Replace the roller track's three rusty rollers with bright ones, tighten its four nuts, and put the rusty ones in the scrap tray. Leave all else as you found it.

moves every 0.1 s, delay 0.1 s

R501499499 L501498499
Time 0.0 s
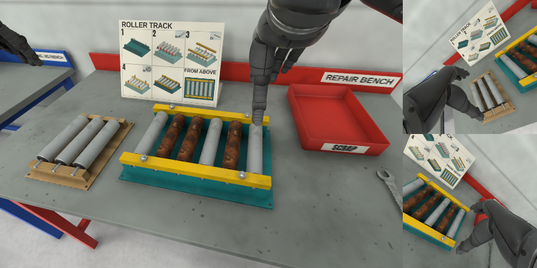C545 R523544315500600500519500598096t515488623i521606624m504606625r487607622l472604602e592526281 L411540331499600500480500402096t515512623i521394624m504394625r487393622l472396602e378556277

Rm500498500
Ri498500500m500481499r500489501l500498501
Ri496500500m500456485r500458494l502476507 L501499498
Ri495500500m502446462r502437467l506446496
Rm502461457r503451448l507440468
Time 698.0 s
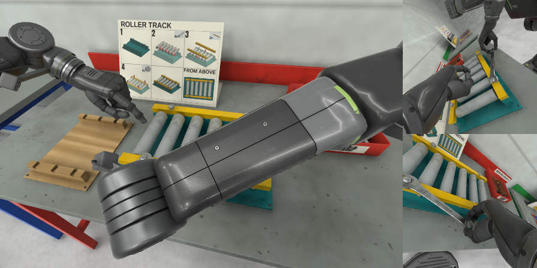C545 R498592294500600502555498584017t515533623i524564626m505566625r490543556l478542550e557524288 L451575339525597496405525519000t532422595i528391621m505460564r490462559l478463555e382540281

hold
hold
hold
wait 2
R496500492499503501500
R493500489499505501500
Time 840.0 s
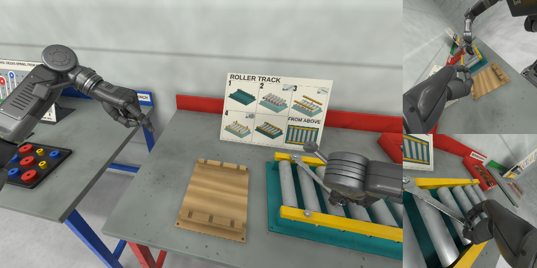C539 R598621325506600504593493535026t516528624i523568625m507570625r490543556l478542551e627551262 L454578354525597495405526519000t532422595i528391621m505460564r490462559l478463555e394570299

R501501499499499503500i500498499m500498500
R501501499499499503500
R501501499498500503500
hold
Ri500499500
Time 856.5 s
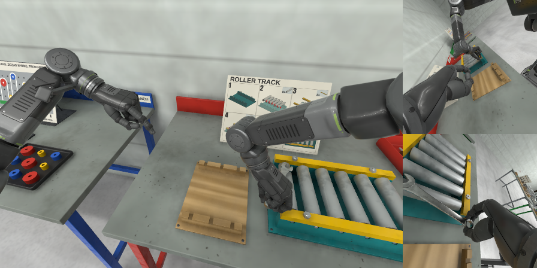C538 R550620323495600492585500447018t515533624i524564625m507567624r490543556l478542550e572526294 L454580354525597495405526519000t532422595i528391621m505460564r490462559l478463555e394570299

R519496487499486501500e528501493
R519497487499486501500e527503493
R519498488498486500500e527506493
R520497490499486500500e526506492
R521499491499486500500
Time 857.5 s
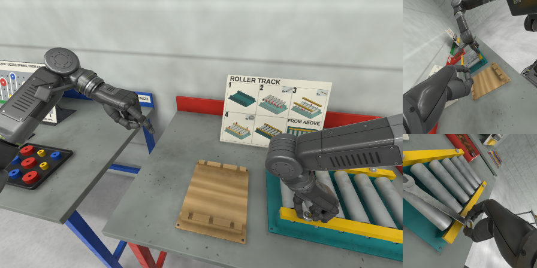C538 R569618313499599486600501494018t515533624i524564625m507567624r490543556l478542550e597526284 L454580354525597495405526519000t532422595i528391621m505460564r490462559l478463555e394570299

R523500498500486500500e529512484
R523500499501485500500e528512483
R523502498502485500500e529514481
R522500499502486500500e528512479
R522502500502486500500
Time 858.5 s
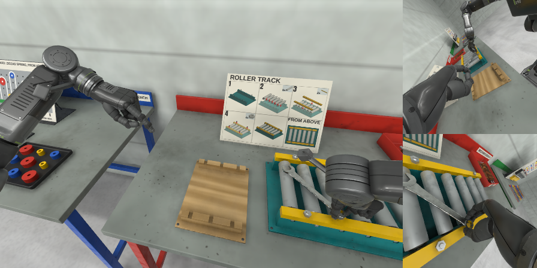C539 R592619314504600492589500545018t515533624i524565625m507567624r490543556l478542550e624537263 L454579354525597495405526519000t532422595i528391621m505460564r490462559l478463555e394570299

R518502506502488501500e515512478
R517504506502488501500
R515502507503490501500e512513479 Le501502501
R510499504502494501500
R504500500
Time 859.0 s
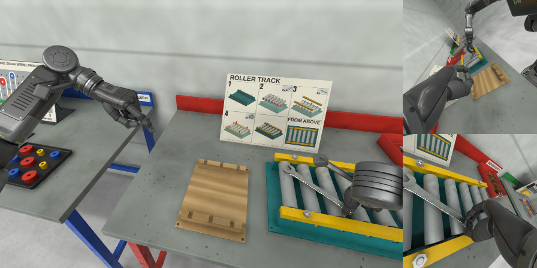C539 R601621318503600496579500562018t515533624i524564625m507567624r490543556l478542550e631544252 L454579354525597495405526519000t532422595i528391621m505460564r490462559l478463555e394570300

hold
R499499499501500500500
hold
hold
R500499499
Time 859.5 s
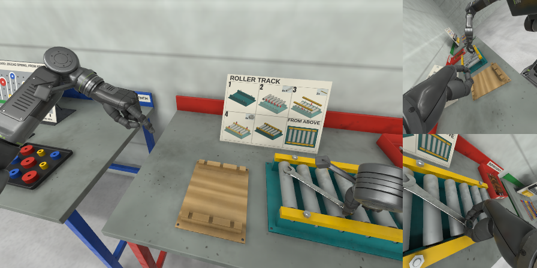C539 R601621319503600496578500562018t515533624i524565625m507567624r490543556l478542550e632545251 L454579354525597495405526519000t532422595i528391621m505460564r490462559l478463555e394570300

hold
R502499500500499500500
R510499503500494500500
R519499506500488500500
R523499507500485500500
R522499507500484500500e509509477 Le500500499
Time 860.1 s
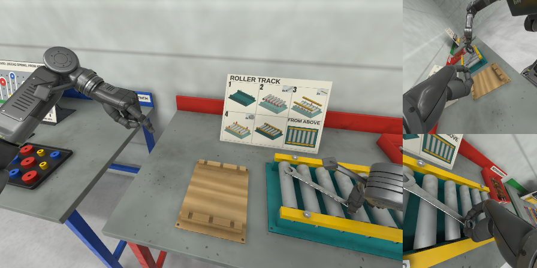C539 R606621321503600496571500571018t515533624i524564625m507567624r490543556l478542550e634546247 L454579354525597495405526519000t532422595i528391621m505460564r490462559l478463555e394570300

R521499508500485500500
R521499509501485500500
R518499510501485500500
R517498509500485500500
R517498509500485500500
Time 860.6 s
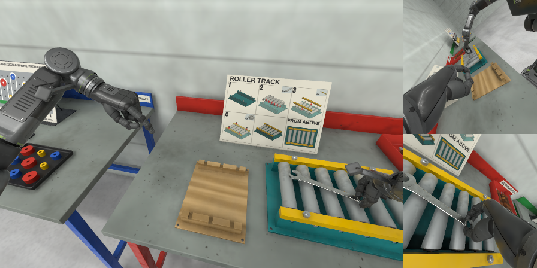C538 R617622326504600497548501588018t515533624i524565625m507567624r490543556l478542550e637549238 L454580354525597495405526519000t532422595i528391621m505460564r490462559l478463555e394571300

R518499509499485501500
R517498509498485501500
R517497508498485502500
R515497507497485502500
R512498507496486501500
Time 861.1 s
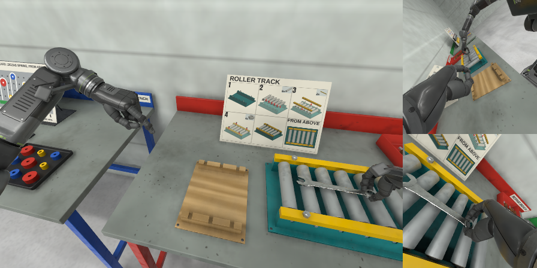C538 R626622331503600495523505597018t515533624i524565625m507567624r490543556l478542550e638549236 L454580354525597495405526519000t532422595i528391621m505460564r490462559l478463555e394571300

R508498507496487501500t503526490m499488496
R505498506496487501500
R502498505496487501500
R499498504496488500500e497497512
R498498503496489500500
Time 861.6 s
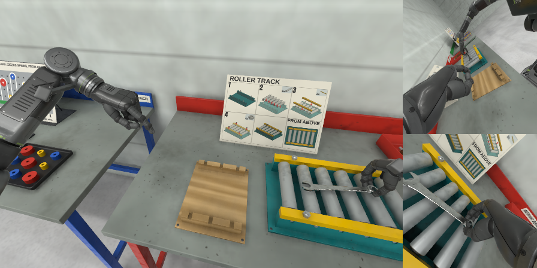C538 R629621334503599487500513599018t516534624i524565625m507567625r490543556l478542550e636549241 L454579354525597495405526519000t532422595i528391621m505460564r490462559l478463555e394570300

R497498502496489500500
R496498501496490500500t501524490i498488496m499487495
R496499499496491500500
R496498498497492500500
R495498496498493500500
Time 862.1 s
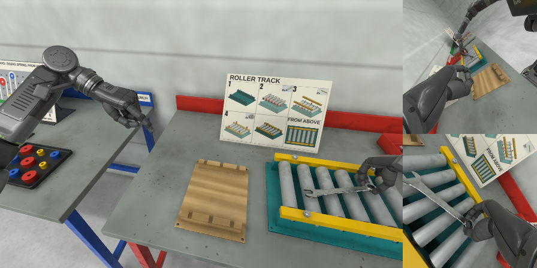C539 R628620334505598482483519597018t516534624i523566625m506567625r490543556l478542550e635548245 L454579354525597495405526519000t532422595i528391621m505460564r490462559l478463555e394570300

R495499494499494500500
R495499493500496500500
R496499492500497500500
R496499492501497500500t500524490
R497499493501497500500
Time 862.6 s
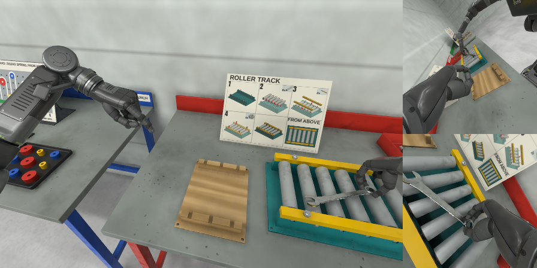C539 R625621331507598480474521594018t516534624i523566625m506567625r490543556l478542550e635548244 L454579354525597495405526519000t532422595i528391621m505460564r490462559l478463555e394570300

R497498495502497501500
R498498498503496501500
R497500499505496502500
R496500500508495503500
R497500500510495504500
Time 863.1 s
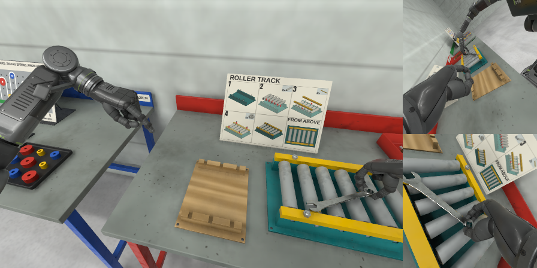C539 R624621330507599486468516593018t516534624i523566625m506567625r490543556l478542550e636550241 L454579354525597495405526519000t532422595i528391621m505460564r490462559l478463555e394570300

R497499503510495504500t499524490
R496500505508494503500
R494499510505492502500
R492499514503490501500e496501515
R490499518502488501500
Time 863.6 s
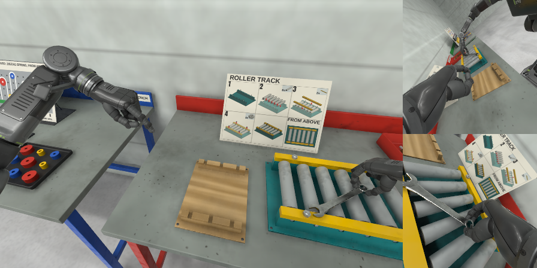C539 R622621335502600501456500590018t514534624i523565625m506567625r490543556l478542550e637553238 L454579354525597495405526519000t532422595i528391621m505460564r490462559l478463555e394570300

R489499519502486501500
R487499519501486501500
R485498519501487501500
R485498518501488501500
R485498516501488500500
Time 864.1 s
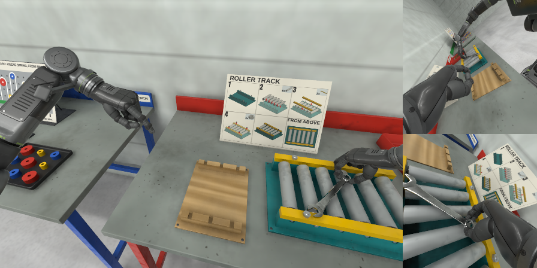C539 R615622345499600503436497577018t514534624i523565625m506567625r490543556l478542550e633556251 L454579354525597495405526519000t532422595i528391621m505460564r490462559l478463555e394570300

R486498515501489500500
R487499513501490500500
R492500507501494501500
R497499502
R501498499500500500500
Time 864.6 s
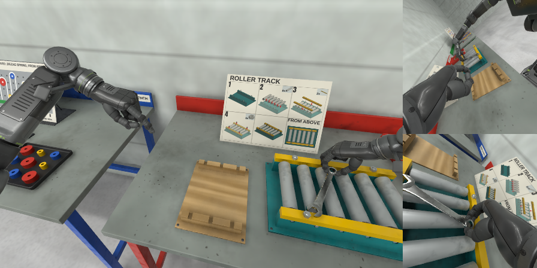C539 R610622351498600504424496565018t513534624i523565625m506567625r490543556l478542550e628559261 L454579354525597495405526519000t532422595i528391621m505460564r490462559l478463555e394570299

hold
Rt503524490i499489497
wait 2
R499499499
hold
R498499498
R498498498500501500500
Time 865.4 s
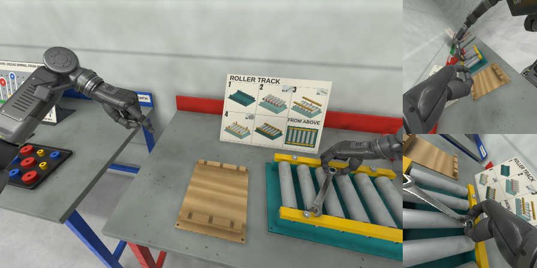C539 R610622351498600504424496565018t514534624i524565625m506567625r490543556l478542550e628559261 L454579354525597495405526519000t532422595i528391621m505460564r490462559l478463555e394570299

hold
R499498499
R498499498
R497499498
R498498498
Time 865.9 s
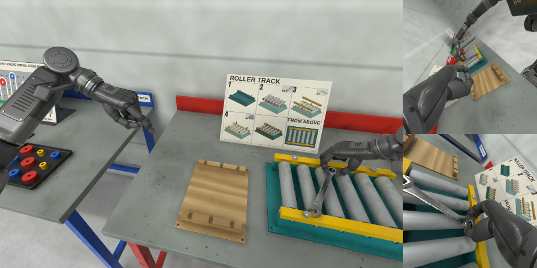C539 R609622351498600504425496566018t513534624i524565625m506567625r490543556l478542550e628559260 L454579354525597495405526519000t532422595i528391621m505460564r490462559l478463555e394570299

R498498498
hold
Rt504525490
hold
hold
R500499498500501500500e500496501
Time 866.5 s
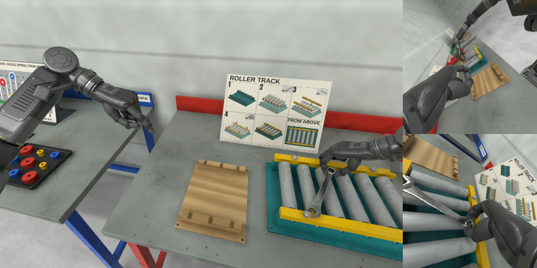C539 R608622350498600504425496566017t513534624i524564625m506567625r490543556l478542550e628559260 L454579354525597495405526519000t532422595i528391621m505460564r490462559l478463555e393570299

R501499498
R502498498500501500500
R502497499500501500500
hold
hold
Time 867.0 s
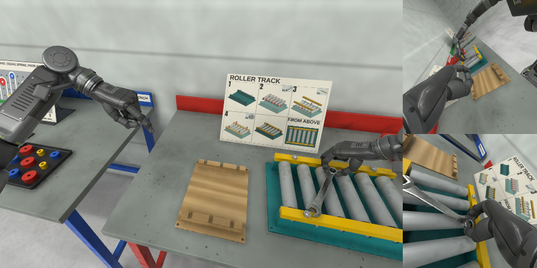C539 R609621350498600504426496567018t514534624i524565625m506567625r490543556l478542550e629557259 L454579354525597495405526519000t532422595i528391621m505460564r490462559l478463555e394570299

R499499500
Rt505525490
R499499500
R499498500
hold
R498499499
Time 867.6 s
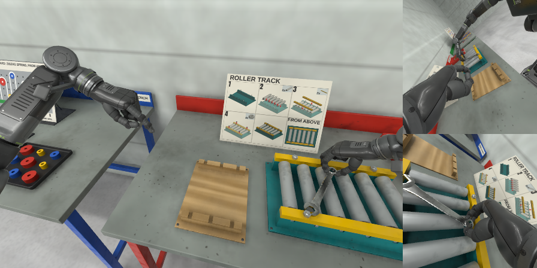C539 R609621351498600504426496567018t514534624i524565625m506567625r490543556l478542550e628557260 L454579354525597495405526519000t532422595i528391621m505460564r490462559l478463555e394570299

hold
hold
R499498498
hold
hold
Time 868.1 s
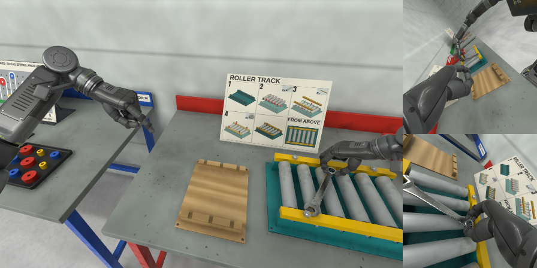C539 R608621350498600504426496567018t514534624i524565625m506567625r490543556l478542550e628557260 L454579354525597495405526519000t532422595i528391621m505460564r490462559l478463555e394570299

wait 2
R499499499
R498499498
R497499497
R497498497
R497498498
R496499497
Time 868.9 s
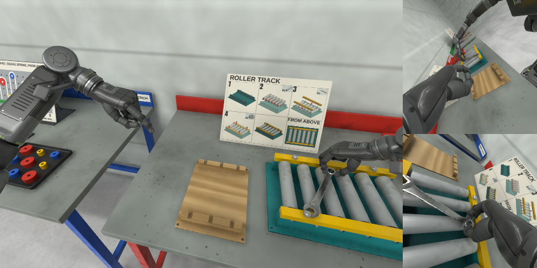C539 R607621350498600504426496567018t514534624i524565625m506567625r490543556l478542550e629557259 L454579354525597495405526519000t532422595i528391621m505460564r490462559l478463555e394570299

R496499497
R497498498
R497498498
R497499497
R497499496
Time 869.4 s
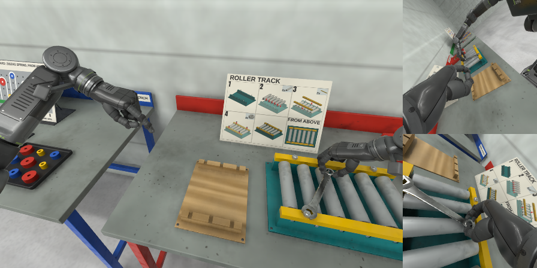C539 R606621349498600504426496567018t514534624i524565625m506567625r490543556l478542550e629557258 L454579354525597495405526519000t532422595i528391621m505460564r490462559l478463555e394570299

R498499497
R497499497
R497499497
hold
R499498498
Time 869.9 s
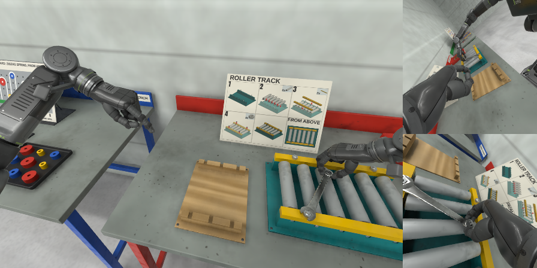C539 R604621348498600504426496567018t514534624i524565625m506567625r490543556l478542550e630556257 L454579354525597495405526519000t532422595i528391621m505460564r490462559l478463555e394570299

hold
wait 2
R498499499499501498500t506525490i498489496m499486494
R499499499497501497500
R500498497497502498500
R503498495499504499500
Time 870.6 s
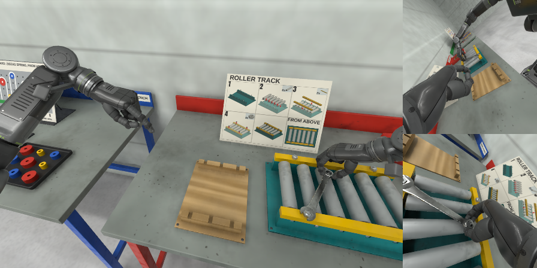C539 R604621348501600502427499568018t514533624i523564625m506567625r490543556l478542550e629555258 L454579354525597495405526519000t532422595i528391621m505460564r490462559l478463555e393570299

R504498493500505500500
R504498493500505500500
R505498493500505500500
R506499492500505500500
R507499490500506500500
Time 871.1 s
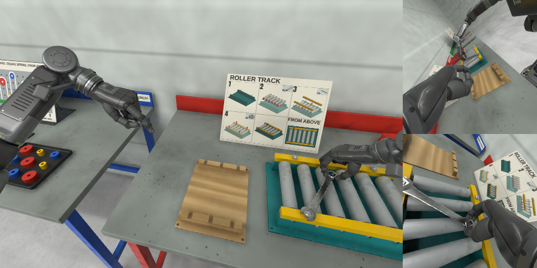C539 R606621346501600501431500573018t513534624i523565625m505568625r490543556l478542550e631554255 L454579354525597495405526519000t532422595i528391621m505460564r490462559l478463555e394570299

R507499489500506500500t507522491i498487496m500483493
R508500488499506499500
R509500488499506499500t507519492i498485495m500480492
R509500487499506500500
R509500487499505500500
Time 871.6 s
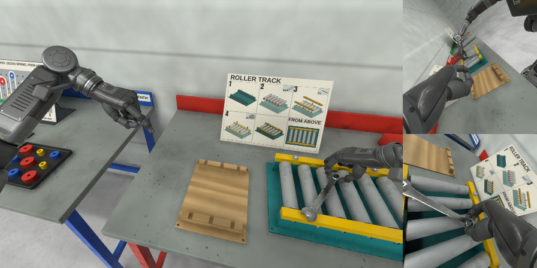C539 R608621342502600502439500579018t514537623i523567625m506571625r490543556l478542550e633553249 L454579353525597495405526519000t532422595i528391621m505460564r490462559l478463555e394570298

R508500487499505500500
R507500487499506500500e503495491
R507500486499506499500
R507500487499505499500
R505501489499503500500
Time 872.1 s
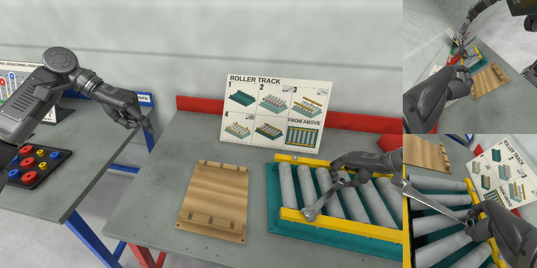C539 R611621339501600502446499584018t514537623i524568625m507571625r490543556l478542550e635552245 L454579353525597495405526519000t532422595i528391621m505460564r490462559l478463555e393570298

hold
hold
hold
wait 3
R501501496499498500500t507518493i498484495
R500501499499497500500
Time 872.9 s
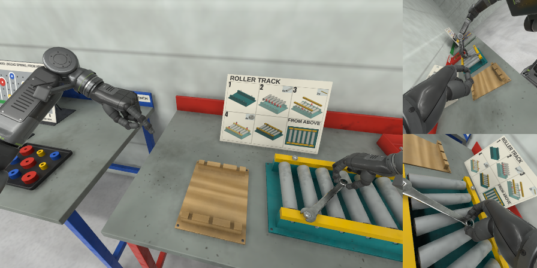C539 R612621338502600502449499586018t514537623i524568625m507571625r490543556l478542550e635552243 L454580353525597495405526519000t532422595i528391621m505460564r490462559l478463555e393570298

R498501501499496500500
R497500502499495499500
R496500503499495500500
R496500504500496500500t506522491i498487496m499483493
R497500503500497500500
